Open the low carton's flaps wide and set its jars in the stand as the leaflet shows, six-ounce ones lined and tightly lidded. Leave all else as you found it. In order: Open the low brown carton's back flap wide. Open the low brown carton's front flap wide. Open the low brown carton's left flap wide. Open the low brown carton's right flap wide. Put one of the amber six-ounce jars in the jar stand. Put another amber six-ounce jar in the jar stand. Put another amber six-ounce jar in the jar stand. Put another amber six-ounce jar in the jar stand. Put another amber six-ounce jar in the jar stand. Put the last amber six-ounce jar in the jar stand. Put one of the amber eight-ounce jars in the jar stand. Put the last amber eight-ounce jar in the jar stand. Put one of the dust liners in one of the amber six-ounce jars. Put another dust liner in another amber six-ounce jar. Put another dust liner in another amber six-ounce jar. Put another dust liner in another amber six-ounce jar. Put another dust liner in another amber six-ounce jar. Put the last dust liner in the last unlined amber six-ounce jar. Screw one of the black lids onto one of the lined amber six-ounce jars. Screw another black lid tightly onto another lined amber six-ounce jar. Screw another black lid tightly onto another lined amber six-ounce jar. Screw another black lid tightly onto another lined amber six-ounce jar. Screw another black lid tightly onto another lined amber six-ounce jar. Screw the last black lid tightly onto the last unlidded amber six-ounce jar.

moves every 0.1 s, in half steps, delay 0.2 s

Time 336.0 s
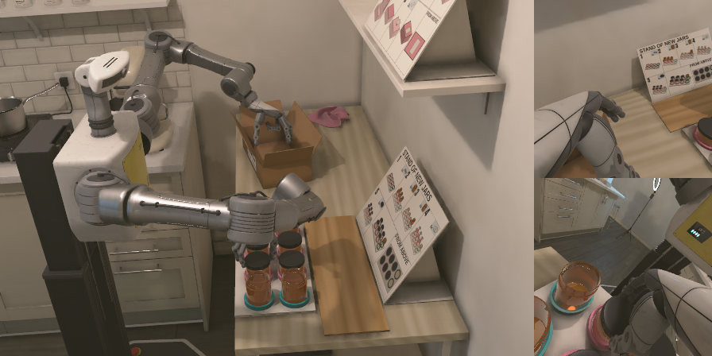C530 R480753576499600499400499499065t512512634i527593635m508594635r489547560e479675505 L493715689504594466401500488093t510504634i526395636m507394635r489457571e394648750

Rt501538491
Rt501538491
R498508496500502500500t501538491
Rt501538491
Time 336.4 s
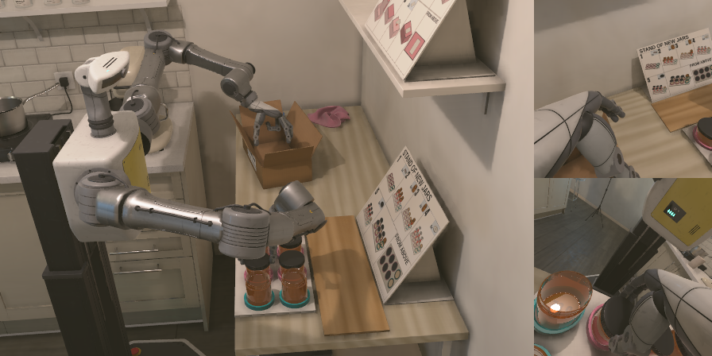C530 R480753576499600500402499518065t512512634i527593635m507594635r489547560e478675501 L493715689504594466401500488093t510504634i526395636m507394635r489457571e394648750

Rt501538491
R498506494500498498500t501538491
R498498494500486498500t501538491
R498488496500470498500t501538492
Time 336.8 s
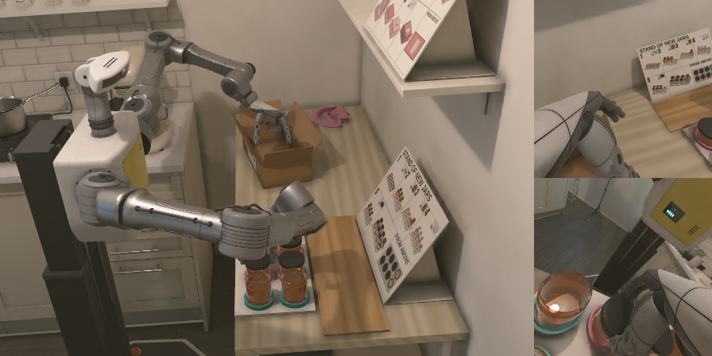C530 R480753576499600501402499518065t512512634i527593635m507594635r489547560e477675501 L493715689504594466401500488093t510504634i526395636m507394635r489457571e394648749

R498472498500446498500t501538492
R498460498500426498500t501538492 L498498492
R498460498498412498500t501538491 L493496472496500500500
R498464498500406498500t501538491e518456565 L490494444492500498500
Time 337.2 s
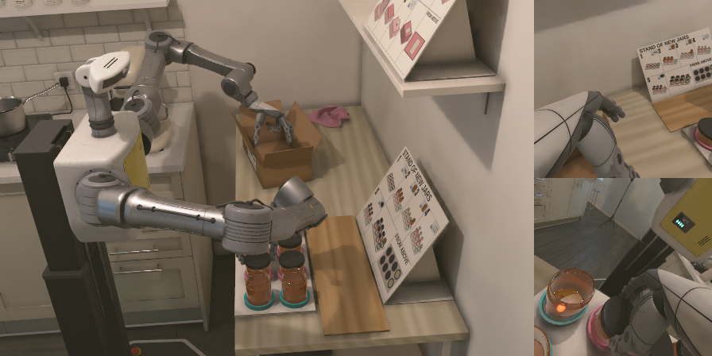C530 R480750575499600501400499497066t512512634i526593635m507594635r489547560e479673505 L493715689504594466401500488093t510504634i526395636m507394635r489457571e394648750

R498466496502402496500t501538491 L487492408488500498500
R498468494508402494500t501538491 L483490381486500499500
R496468492516402491500t501538491 L481490365484500499500e587478479
R498468492524404489500t501538491 L481490361484500497500
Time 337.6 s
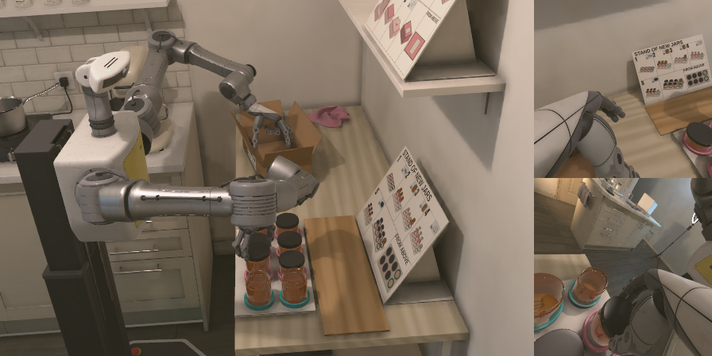C530 R480742576500600503428502430066t512512634i526593635m507594635r489547560e482663517 L491715676505592460401500488093t510504634i526395636m507394635r489457571e403647748

R500470490530408487500t501538491 L481490361484500497500
R502472488531410485500t501538491 L481490363482500499500
R505474486533410481500t501538491 L481490363482500499500e628484437
R509478482535412475500t501538491 L481492363482500499500e633490423
